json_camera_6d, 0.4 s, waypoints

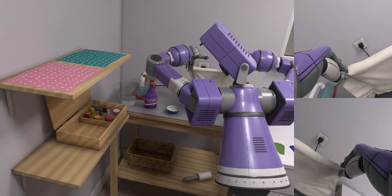R 548 -167 1552, 4 69 72, 24 -71 66, 0, tips 15 42 125, 21 51 126, 7 51 126, -12 47 122. L 293 -205 1601, -1 69 73, -10 72 -68, 0, tips 14 -40 125, 21 -50 125, 4 -48 125, -13 -46 122. Base. Camera 676, 6 -92 -40
{"right": {"position": [0.548, -0.167, 1.552], "rotation": [-0.971, -0.147, 0.189, 0.237, -0.710, 0.663], "gripper": 0.000, "thumb": [0.015, 0.042, 0.125], "index": [0.021, 0.051, 0.126], "middle": [0.007, 0.051, 0.126], "ring": [-0.012, 0.047, 0.122]}, "left": {"position": [0.293, -0.205, 1.601], "rotation": [0.995, 0.082, -0.065, -0.104, 0.722, -0.685], "gripper": 0.000, "thumb": [0.014, -0.040, 0.125], "index": [0.021, -0.050, 0.125], "middle": [0.004, -0.048, 0.125], "ring": [-0.013, -0.046, 0.122]}, "base": [0.000, 0.000, 0.000]}

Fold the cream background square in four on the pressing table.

{"right": {"position": [0.531, -0.100, 1.523], "rotation": [-0.971, -0.142, 0.192, 0.239, -0.614, 0.752], "gripper": 0.000, "thumb": [0.020, 0.080, 0.104], "index": [0.019, 0.027, 0.114], "middle": [0.005, 0.039, 0.119], "ring": [-0.012, 0.048, 0.122]}, "left": {"position": [0.277, -0.138, 1.572], "rotation": [0.994, 0.083, -0.065, -0.103, 0.625, -0.774], "gripper": 0.000, "thumb": [0.020, -0.078, 0.105], "index": [0.018, -0.026, 0.113], "middle": [0.005, -0.037, 0.119], "ring": [-0.013, -0.046, 0.122]}, "base": [0.000, 0.000, 0.000]}
